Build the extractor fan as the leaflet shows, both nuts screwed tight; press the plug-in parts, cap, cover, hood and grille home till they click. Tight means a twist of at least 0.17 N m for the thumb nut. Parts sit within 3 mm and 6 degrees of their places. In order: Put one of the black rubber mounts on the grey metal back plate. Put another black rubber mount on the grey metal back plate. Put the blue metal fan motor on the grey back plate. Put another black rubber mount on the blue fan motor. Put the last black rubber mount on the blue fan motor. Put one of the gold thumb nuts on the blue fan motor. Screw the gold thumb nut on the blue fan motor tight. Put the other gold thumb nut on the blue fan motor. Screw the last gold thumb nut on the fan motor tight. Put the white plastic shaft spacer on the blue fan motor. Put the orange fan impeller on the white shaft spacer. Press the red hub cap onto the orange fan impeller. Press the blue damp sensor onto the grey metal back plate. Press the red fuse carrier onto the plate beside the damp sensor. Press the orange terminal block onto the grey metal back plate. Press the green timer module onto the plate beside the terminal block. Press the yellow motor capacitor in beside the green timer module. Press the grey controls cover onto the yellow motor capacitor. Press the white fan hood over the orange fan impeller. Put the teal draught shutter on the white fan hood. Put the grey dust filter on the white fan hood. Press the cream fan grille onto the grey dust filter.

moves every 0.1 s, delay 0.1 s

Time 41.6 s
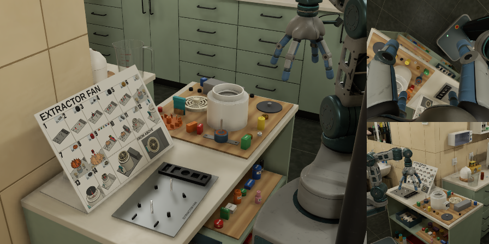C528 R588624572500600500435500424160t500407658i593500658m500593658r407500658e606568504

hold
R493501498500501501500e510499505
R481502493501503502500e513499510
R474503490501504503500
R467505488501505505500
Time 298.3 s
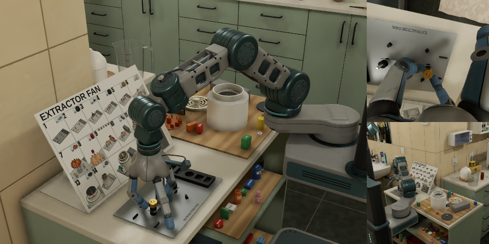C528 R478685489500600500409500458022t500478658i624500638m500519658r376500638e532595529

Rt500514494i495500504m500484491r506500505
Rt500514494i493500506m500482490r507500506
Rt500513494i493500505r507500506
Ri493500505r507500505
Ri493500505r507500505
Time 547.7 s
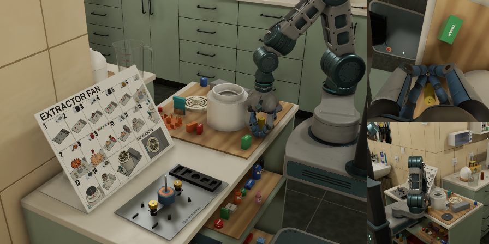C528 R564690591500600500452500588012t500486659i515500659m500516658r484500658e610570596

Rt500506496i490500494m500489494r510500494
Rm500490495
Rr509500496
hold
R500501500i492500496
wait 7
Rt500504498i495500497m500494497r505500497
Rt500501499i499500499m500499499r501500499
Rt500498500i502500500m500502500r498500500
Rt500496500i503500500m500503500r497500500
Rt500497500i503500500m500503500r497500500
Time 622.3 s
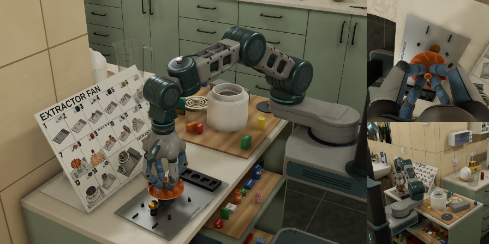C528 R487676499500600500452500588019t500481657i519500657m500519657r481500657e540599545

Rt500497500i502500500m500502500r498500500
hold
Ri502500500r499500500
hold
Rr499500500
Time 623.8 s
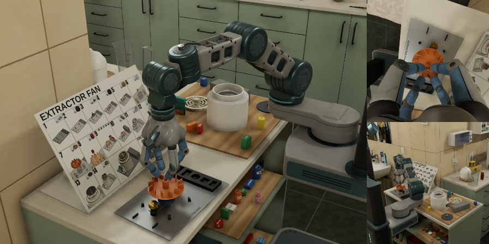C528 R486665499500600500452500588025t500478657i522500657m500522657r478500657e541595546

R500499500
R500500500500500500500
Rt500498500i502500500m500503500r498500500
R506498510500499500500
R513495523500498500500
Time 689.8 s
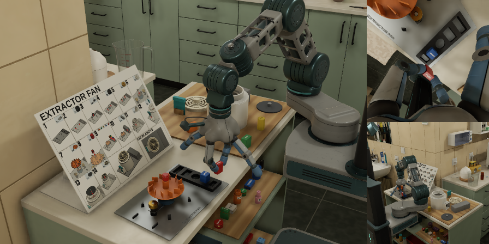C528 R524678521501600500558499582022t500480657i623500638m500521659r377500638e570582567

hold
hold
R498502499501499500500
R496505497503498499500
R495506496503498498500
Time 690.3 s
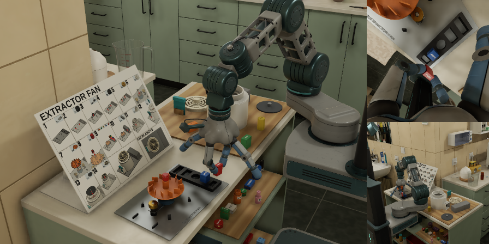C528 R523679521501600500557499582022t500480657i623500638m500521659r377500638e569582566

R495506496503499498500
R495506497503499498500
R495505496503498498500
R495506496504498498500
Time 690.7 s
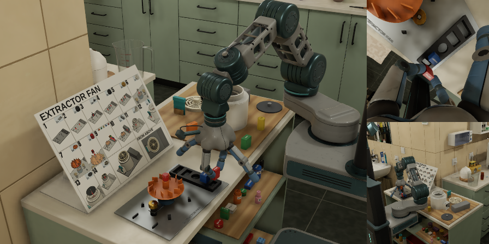C528 R521681519504600505555494583022t500480657i623500638m500521659r377500638e564585562

R495505496503499499500
R497505498502499499500
R500503500
R500502501
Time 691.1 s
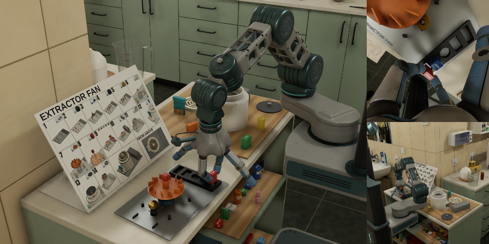C528 R519684518506599510553489584022t500480657i623500638m500521659r377500638e561587558

hold
R500500500
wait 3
R500501501
hold
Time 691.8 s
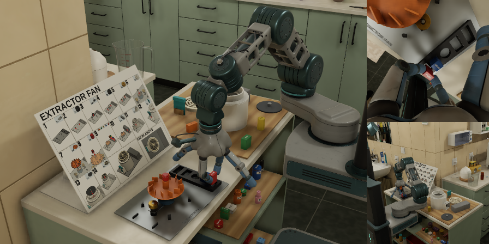C528 R519684518506599510553489584022t500480657i623500638m500521659r377500638e560588558

R501502501
hold
R500501500
R500501500
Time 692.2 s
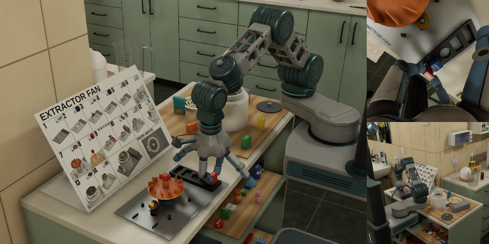C528 R519685518506599510553488584022t500480657i623500638m500521659r377500638e561588558

R500502500
hold
R500501500
R500502500
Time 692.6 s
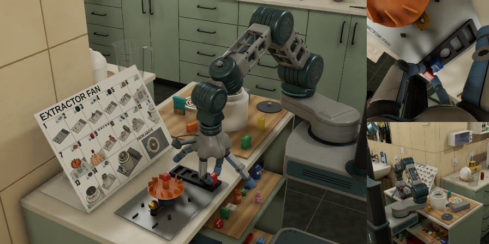C528 R519685518506599510553488584022t500480657i623500638m500521659r377500638e560588558

hold
R500502500
R500502500
R500502500
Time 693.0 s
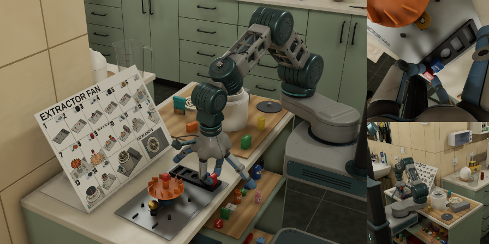C528 R519686518506599510553488584022t500480656i623500638m500521659r377500638e560588558

R500502500
R500503500
R500500500
hold
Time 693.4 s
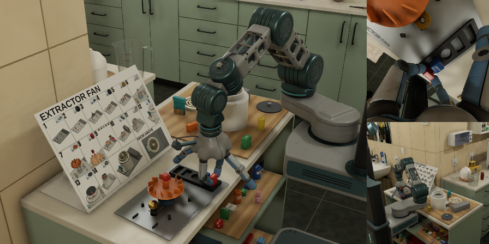C528 R519687518506599510553488584022t500480656i623500638m500521659r377500638e560588558

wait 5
R500500501
R500501501
R500503500
R500503500
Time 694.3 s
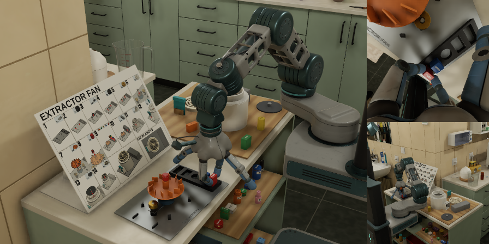C528 R519687518506599510553489584022t500480656i623500638m500521659r377500638e560588558

R500503500
hold
hold
hold
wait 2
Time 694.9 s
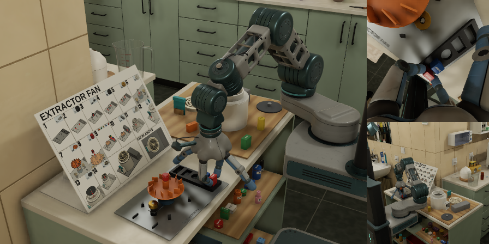C528 R519687518506599510553489584022t500481656i623500638m500521659r377500638e560589558

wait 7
Rt500494500m500505500
Rt500494499m500504500
Rt500495498m500504499
R500501500t500495500m500504499
Rt500497502
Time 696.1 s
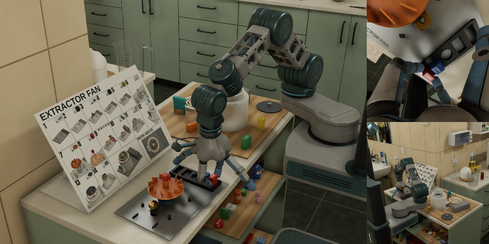C528 R519688518506599510553489584031t500475655i623500638m500525659r377500638e560589557

hold
Rt500499502
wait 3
R500498500
R500495500
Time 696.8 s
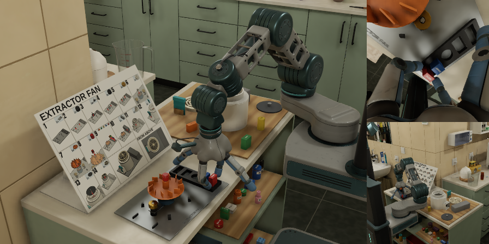C528 R519688518506599510553489584037t500472658i623500638m500528658r377500638e560589557

R500494500
R500494500
R499495500
R499495500499501500500
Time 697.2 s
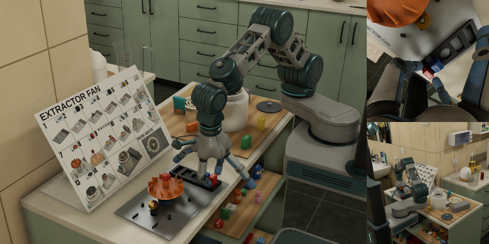C528 R519686518506599510553489584037t500472658i623500638m500528658r377500638e560588558

R500494501497502502500
R501493502495503503500
R501493502494503504500
R501495503494503504500
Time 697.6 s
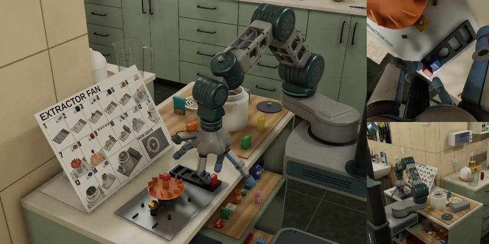C528 R519683518504600505556493583037t500472658i623500638m500528658r377500638e562586561

R501496502
hold
hold
hold
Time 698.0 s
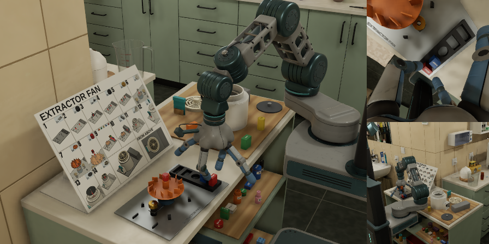C528 R519681519500600500558500582037t500472658i623500638m500528658r377500638e565584564

Rt500506502m500496501
hold
Rt500506501
Rt500508500m500496501
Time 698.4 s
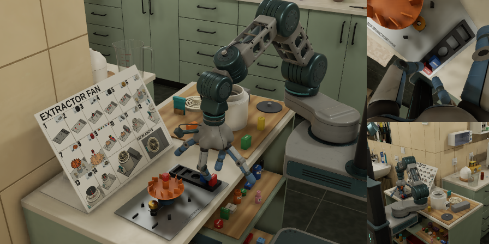C528 R519681519500600500558500582031t500476659i623500638m500526659r377500638e565584564

Rt500509499m500496501
Rt500509498m500496500
Rm500496500
Rm500496500
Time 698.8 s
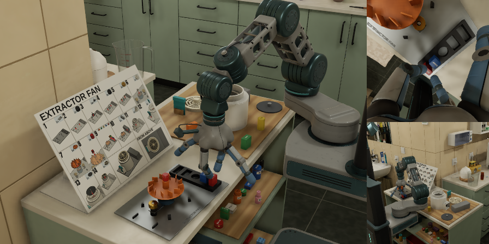C528 R519681519500600500558500582017t500486659i623500638m500521660r377500638e565584564

Rm500496500
Rm500495499
Rm500494499
Rm500493498
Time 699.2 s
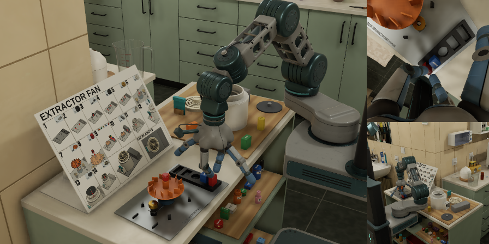C528 R519681519500600500558500582010t500488658i623500638m500517660r377500638e565584564

Rt500502500m500491496
hold
Rt500502500m500495497
Rm500496498
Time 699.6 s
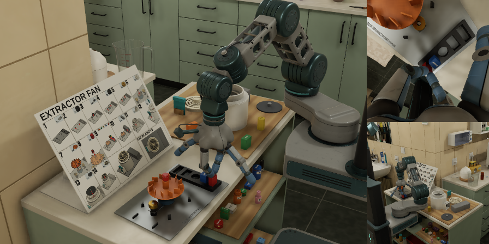C528 R519681519500600500558500582000t500489658i623500638m500508656r377500638e565584564

Rm500496498
Rm500497498
Rm500497498
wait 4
R501500500
R501501500
R501501500
R501501500
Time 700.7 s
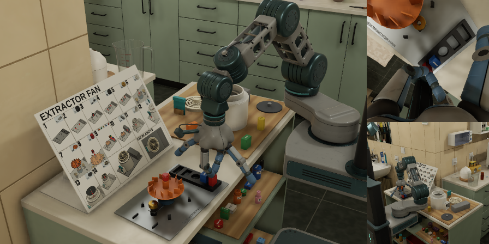C528 R520682519500600500558500582000t500490658i623500638m500506655r377500638e565584564

R501501500
hold
R500502500t500501499
Rt500502499
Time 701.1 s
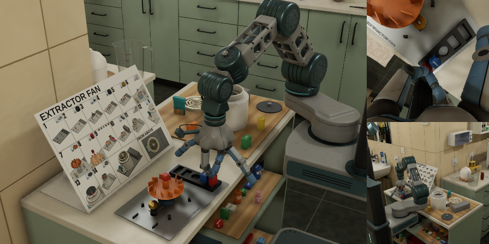C528 R520682519500600500558500582000t500490658i623500638m500506655r377500638e566584564

R500503501t500502499
R500503501t500503499
hold
R501504501
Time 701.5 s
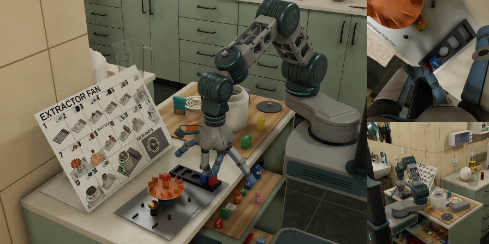C528 R520682518500600500558500582000t500491657i623500638m500506655r377500638e565584564

R501505502m500497498
R501505502
R501505502t500502500
R501506502t500501500
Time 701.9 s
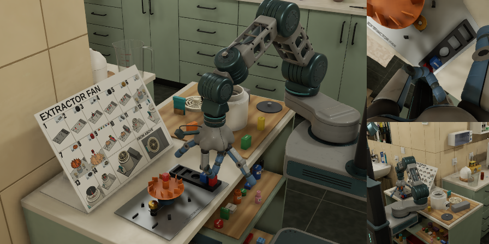C528 R520682518500600499558501582000t500491657i623500638m500507655r377500638e565584564

R501506502
R501505502
R501505502
R501505502t500501499
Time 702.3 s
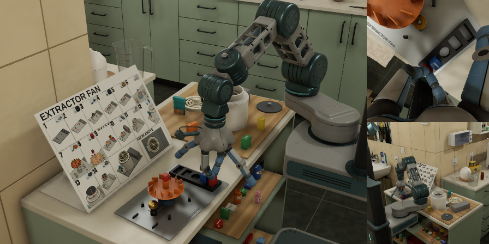C528 R520683518500600499558501582000t500491658i623500638m500507655r377500638e565584564

R501506502t500500499
hold
R500500500500500500500t500500501
R500500501
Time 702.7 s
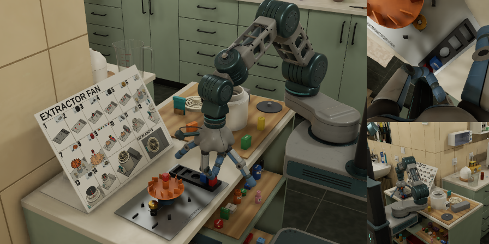C528 R520684518500600499558501582000t500490657i623500638m500506655r377500638e565585564

Rt500500501
hold
Rt500501500
hold
R500501501t500502499
R500499501501500499500
R501496501t500502498
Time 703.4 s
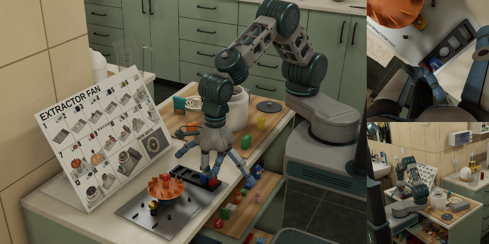C528 R520683519500600499558501582000t500490658i623500638m500506655r377500638e565584564

R500494500t500501499
R501493501
R502491504500499500500t500501500
R505489508500497500500t500501500
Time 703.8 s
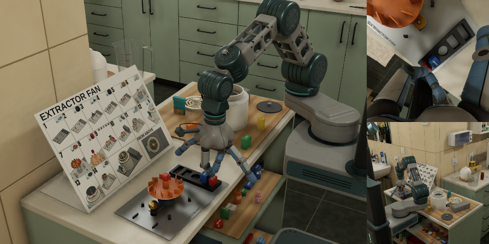C528 R520681519500600500558500582000t500490657i623500638m500506655r377500638e566584564

R507488510500496500500t500501500
R508488510500496500500
R505492507500497500500
hold
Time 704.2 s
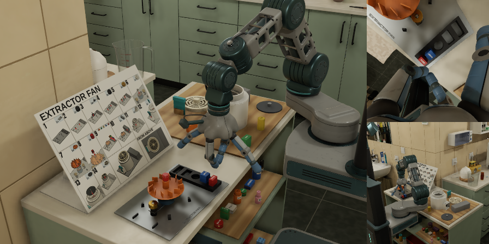C528 R523676523500600500553500585000t500490658i623500638m500506655r377500638e570580568

hold
hold
R501498506500494500500t500491500i477500515m500511501r523500515
R501497513500488500500t500480500i458500520m500524503r542500520
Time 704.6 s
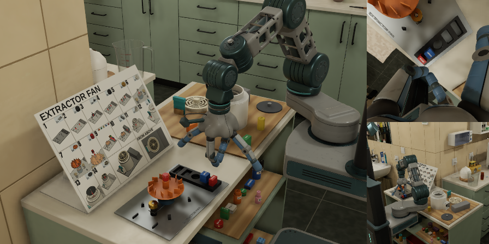C528 R523675524500600500551500586000t500490658i623500638m500506655r377500638e570580569

R501496516500486500500
R501496515500486500500i474500507r526500507
R501496515500486500500i484500501r516500501
R501496515501487500500i488500500r513500500
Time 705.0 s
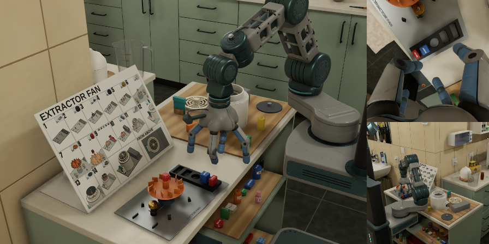C528 R523674530500600499532501595040t500470658i582500657m500529658r418500657e573578573

R501496515501487500500i488500500r513500500
R501496515500486500500i487500500r513500500
R501496515500486500500i487500500r513500500
R501496516500486500500i488500500r513500500
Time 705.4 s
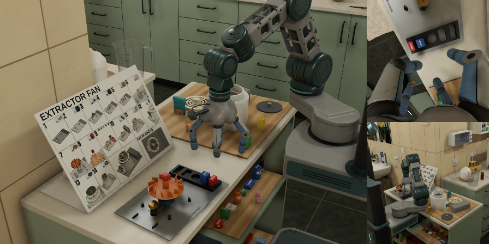C528 R524672536500600500512500599041t500470658i566500657m500530658r434500657e575576576

R500497517500486500500i488500500r513500500
R499498519500485500500i488500500r512500500
R498498520501484499500i488500500r512500500
R498498520501484500500i488500500r512500500
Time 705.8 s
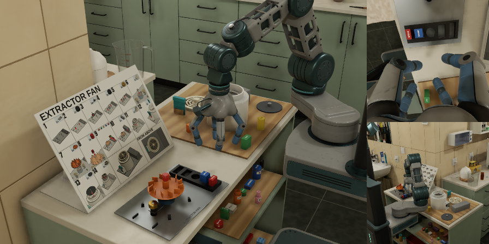C528 R524671544500600500490500599041t500470658i552500657m500530658r449500657e578575580

R498499520500485500500i488500500r512500500
R499499520500485500500i488500500r512500500
R498498520500484500500i488500500r512500500
R498498519500484500500t500502498i498500499m500497498r502500499
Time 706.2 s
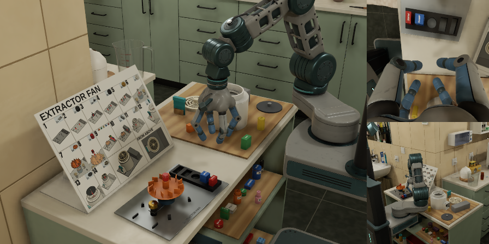C528 R523670553500600500467500594041t500470658i538500658m500530658r463500657e580574584

R499499519500484500500t500505498i495500498m500492497r505500498
R498499520501485500500t500499500i496500500m500501500r503500500
R498499520501485500500
R498499520500484500500
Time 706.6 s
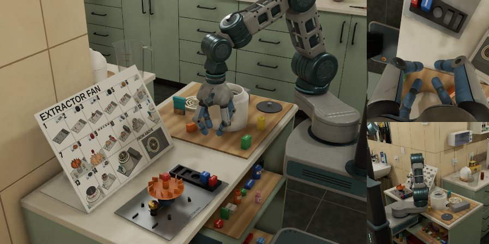C528 R522670561500600500445500584036t500472657i532500657m500527656r468500657e582573587

R498498520500484500500
R499498520500484500500
R499499520500484500500
R498499520501484500500
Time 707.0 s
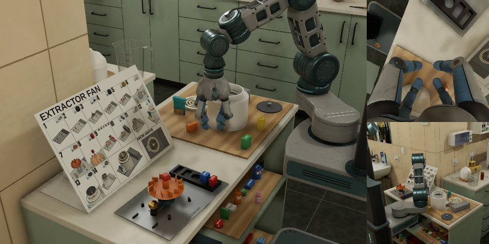C528 R522669570500600500427500568041t500470657i531500657m500530657r469500657e583572590

R494500520501485500500
R490501520500486500500
R489502520500486500500
R489502520500486500500
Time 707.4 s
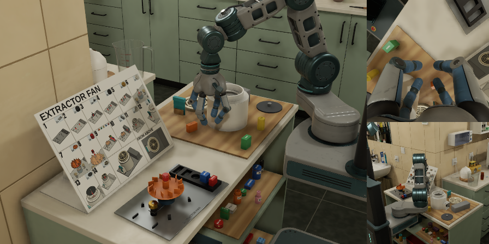C528 R519669579500600500413500550041t500470657i531500657m500530657r469500657e583573593

R488502520500486500500
R488502521501485500500
R488502520501485500500
R489502519500486500500
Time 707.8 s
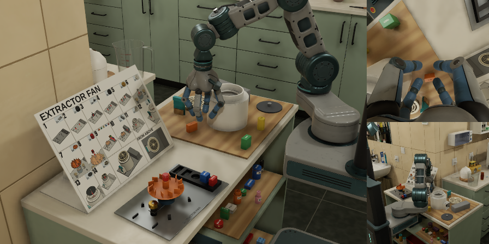C528 R514670588500600500404500529041t500470657i531500657m500530657r469500657e579574595

R489503520500486500500e493508507
R489503520500486501500
R491505517
R490508513501497500500
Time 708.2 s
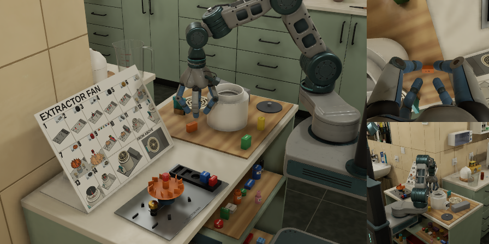C528 R509671596500600499400500510041t500470657i531500657m500530657r469500657e575577598

R491510511
R492509511
R495505508500501501500
hold
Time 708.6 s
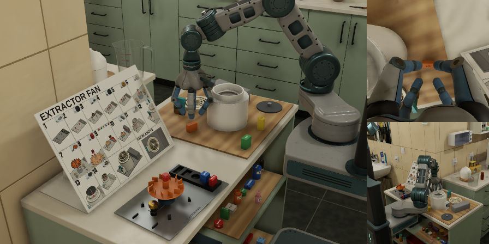C528 R505675601501600500400501509041t500470657i531500657m500530657r469500657e571579599

R500500500
hold
hold
R501506499
R501512499
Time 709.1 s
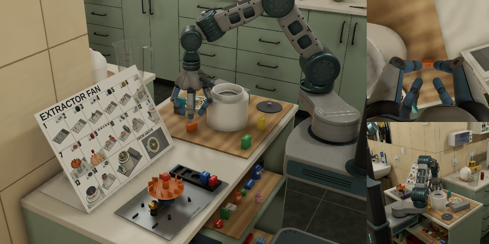C528 R505675601500600500400500509041t500470657i531500657m500530657r469500657e571580600

R501514499
R500513499
R500508499
hold
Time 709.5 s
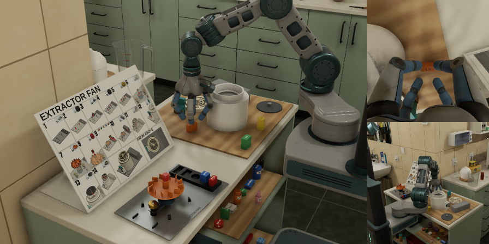C528 R506681601500600500400500509041t500470657i531500657m500530657r469500657e569581600

hold
hold
R500502500
R500504500
R500505500
